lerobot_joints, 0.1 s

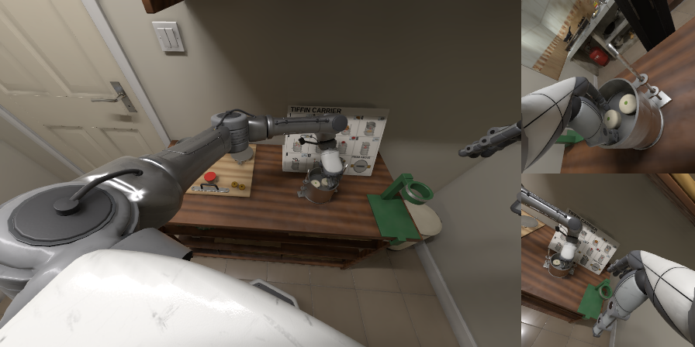R joints 58 82 -20 126 -93 89 -136, 463 -252 422, 0 0 -100, 97 25 0, 104, tips 9 -10 133, 25 112 135, 7 113 135, -11 113 131. L joints 68 23 -65 70 108 -77 -97, 627 -33 78, 12 -17 -98, 82 57 0, 27, tips 14 -21 134, 16 -81 136, 6 -46 79, -11 -43 71. Torso joints 727. Base. Head 25 51. Camera 125 30 660, 57 27 -78, 43 -90 0
{"right_j1.pos": 58.3, "right_j2.pos": 81.8, "right_j3.pos": -19.9, "right_j4.pos": 126.4, "right_j5.pos": -92.6, "right_j6.pos": 89.3, "right_j7.pos": -136.5, "right_grip.pos": 100, "right_thumb_x.pos": 8.8, "right_thumb_y.pos": -9.9, "right_thumb_z.pos": 133.1, "right_index_x.pos": 24.9, "right_index_y.pos": 112.3, "right_index_z.pos": 134.9, "right_middle_x.pos": 6.5, "right_middle_y.pos": 112.7, "right_middle_z.pos": 135.3, "right_ring_x.pos": -11.4, "right_ring_y.pos": 113.1, "right_ring_z.pos": 131.3, "left_j1.pos": 68.0, "left_j2.pos": 23.1, "left_j3.pos": -64.9, "left_j4.pos": 70.4, "left_j5.pos": 108.2, "left_j6.pos": -77.4, "left_j7.pos": -97.1, "left_grip.pos": 26, "left_thumb_x.pos": 13.7, "left_thumb_y.pos": -20.8, "left_thumb_z.pos": 134.1, "left_index_x.pos": 16.1, "left_index_y.pos": -80.8, "left_index_z.pos": 135.6, "left_middle_x.pos": 6.3, "left_middle_y.pos": -46.4, "left_middle_z.pos": 79.4, "left_ring_x.pos": -10.6, "left_ring_y.pos": -43.3, "left_ring_z.pos": 70.8, "t1.pos": 727.4, "forward.pos": 0.0, "left.pos": 0.0, "turn_left.pos": 0.0, "pan.pos": 25.2, "tilt.pos": 51.0}

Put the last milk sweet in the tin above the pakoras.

{"right_j1.pos": 58.3, "right_j2.pos": 81.8, "right_j3.pos": -19.8, "right_j4.pos": 126.4, "right_j5.pos": -92.6, "right_j6.pos": 89.3, "right_j7.pos": -136.4, "right_grip.pos": 100, "right_thumb_x.pos": 8.8, "right_thumb_y.pos": -9.9, "right_thumb_z.pos": 133.1, "right_index_x.pos": 24.9, "right_index_y.pos": 112.2, "right_index_z.pos": 134.9, "right_middle_x.pos": 6.5, "right_middle_y.pos": 112.7, "right_middle_z.pos": 135.4, "right_ring_x.pos": -11.4, "right_ring_y.pos": 113.0, "right_ring_z.pos": 131.4, "left_j1.pos": 68.5, "left_j2.pos": 23.5, "left_j3.pos": -64.5, "left_j4.pos": 71.4, "left_j5.pos": 108.4, "left_j6.pos": -77.8, "left_j7.pos": -96.3, "left_grip.pos": 26, "left_thumb_x.pos": 14.3, "left_thumb_y.pos": -21.4, "left_thumb_z.pos": 134.1, "left_index_x.pos": 16.0, "left_index_y.pos": -80.7, "left_index_z.pos": 135.6, "left_middle_x.pos": 6.2, "left_middle_y.pos": -46.6, "left_middle_z.pos": 79.7, "left_ring_x.pos": -10.6, "left_ring_y.pos": -43.2, "left_ring_z.pos": 70.4, "t1.pos": 727.4, "forward.pos": 0.3, "left.pos": -0.1, "turn_left.pos": 0.0, "pan.pos": 25.2, "tilt.pos": 51.0}
